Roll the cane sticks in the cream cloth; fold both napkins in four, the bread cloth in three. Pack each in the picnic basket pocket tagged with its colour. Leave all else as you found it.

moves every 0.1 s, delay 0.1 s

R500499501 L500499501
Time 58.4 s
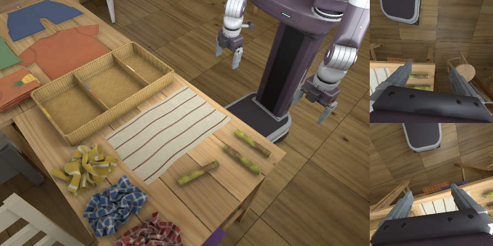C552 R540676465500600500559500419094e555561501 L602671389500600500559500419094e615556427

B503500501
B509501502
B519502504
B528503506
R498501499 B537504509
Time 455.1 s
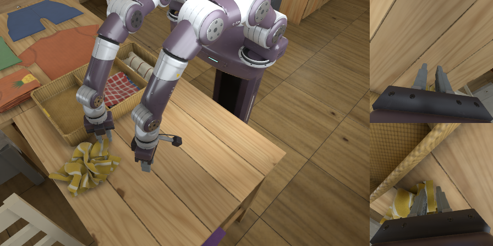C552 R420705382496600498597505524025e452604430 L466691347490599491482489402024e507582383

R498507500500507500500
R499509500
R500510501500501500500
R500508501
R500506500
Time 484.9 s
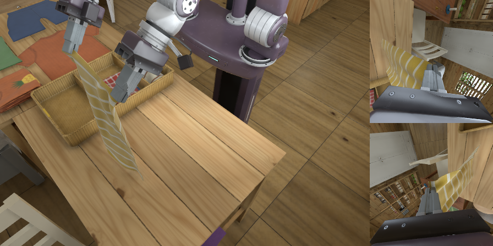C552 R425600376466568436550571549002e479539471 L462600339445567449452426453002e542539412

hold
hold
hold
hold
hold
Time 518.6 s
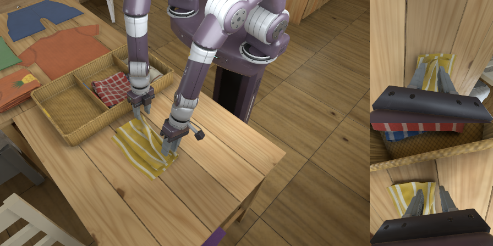C552 R452703412492599491571512569040e466580436 L482701367473593474434462435032e523586402

R500504504 L499502498493500507500
R500504503 L497503499495500507500
R501506503 L498504499496500504500
R501506501 L499504498498500502500
R501507501 L499504498499500501500
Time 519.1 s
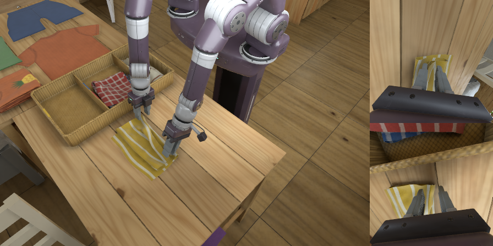C552 R452706413491599491571512569036e466583438 L481703365465587466438451439022e523589402

R500507501 L499504499
R500506501 L498503499e501507501
R500505501 L499503499
R501503501 L499502499
R500501500 L499501500
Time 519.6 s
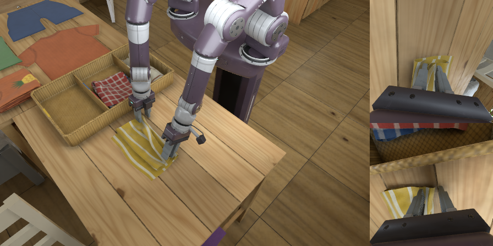C552 R452710413491599491571512569036e466586437 L480706364465587465438450439022e523592402

hold
R500500501
hold
hold
hold
hold
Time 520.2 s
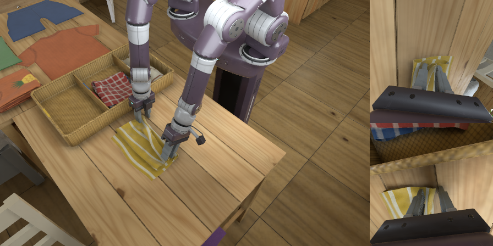C552 R452710413491599491571512569036e466587437 L480706364465587465438450440022e523592401

L500499500
hold
R501499501
R501499501500500500494
L500499500
hold
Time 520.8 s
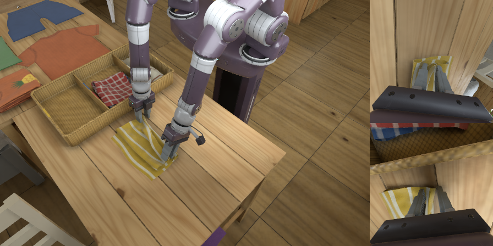C552 R452710413491599491571512569030e466587437 L480706364465587465438450439022e523592401

hold
L500499501500500500495
hold
R500499500 L500499500
L500499500
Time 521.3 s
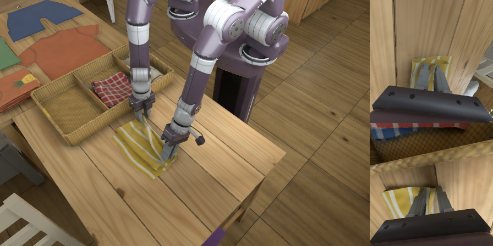C552 R452710413491599491571512569030e466587437 L479706364465587465438450439017e523593401

hold
hold
R501499501500500500492
L500499501
hold
L500499500
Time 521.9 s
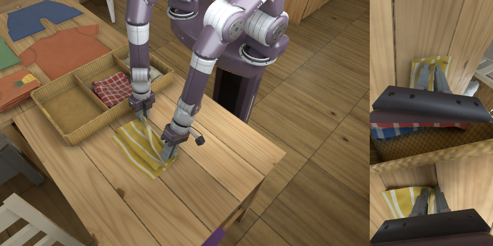C552 R452710413492599491571512569022e466587437 L479706364465587465438450439017e523593401

L500499500500500500497
L500499500
R501499501500500500494 L500499500
L499499500
L499500500500500500495
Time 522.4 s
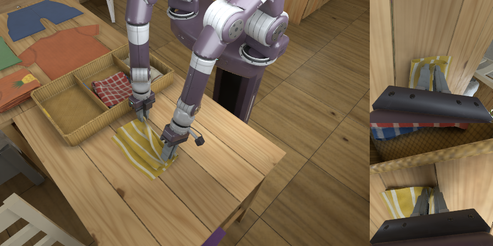C552 R452710413492599492571512569016e466587437 L479706363465587465438450439014e523593401

R500498501 L500500500
R500498501500500500494 L500499500
L500499500
hold
L500499500
hold
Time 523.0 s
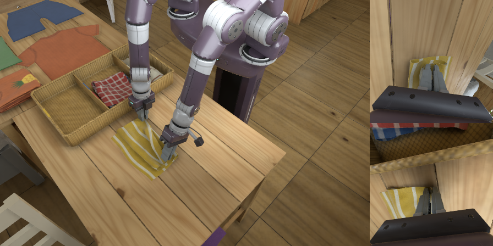C552 R452710413492599492571512569010e466586437 L478706363465587465438450439008e522593401

hold
R501499501500500500504 L500499501
hold
R501499501500500500496
hold
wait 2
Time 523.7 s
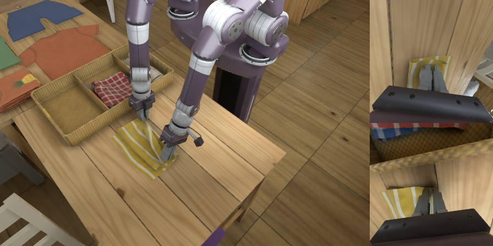C552 R452709413492599492571512569014e466586437 L478706363465587465438450439008e522593401

L500500500
hold
R500499500
hold
R500499501500500500497 L500499501500500500497
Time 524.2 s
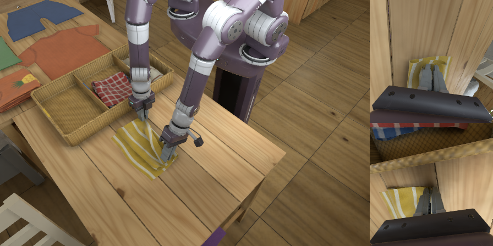C552 R452709412492599492571512569010e466586437 L478706362465587465438450439008e522593400

L500499500
R500499501499500500504 L500499500500500500505
hold
hold
R501499501500500500497 L500499500
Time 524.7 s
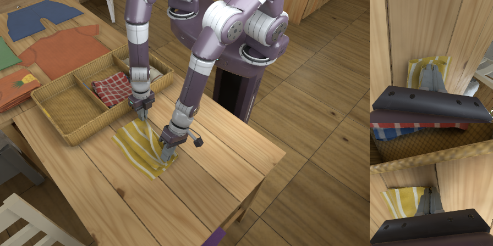C552 R452709412492599491571512569006e466586437 L478706362465587465438451439004e522593400

L500499500499500501495
hold
L500499501500500500500
hold
hold
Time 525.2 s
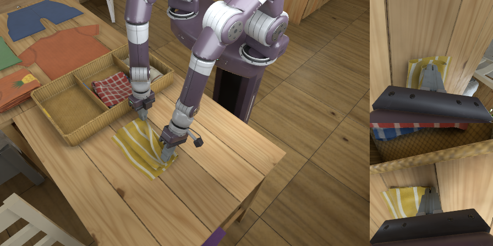C552 R452709413492599491571512569002e466586437 L478706362464587465438450439002e522593400

L500499500
hold
L500499501
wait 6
R500497501500500501500 L501498501e497498498
R500495500499500501500 L501496501
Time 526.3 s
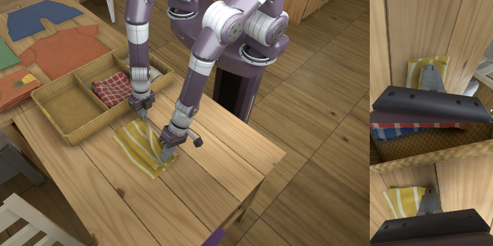C552 R452709413492599491571512569002e466586437 L478706362464587465438450439002e522593400

R499492500498500502500 L502493502
R498489499497500503500 L502490502
R498486498497500504500 L502488502
R497485497496500504500 L502487502e500488500
R496484497496500505500 L503487502e499487500
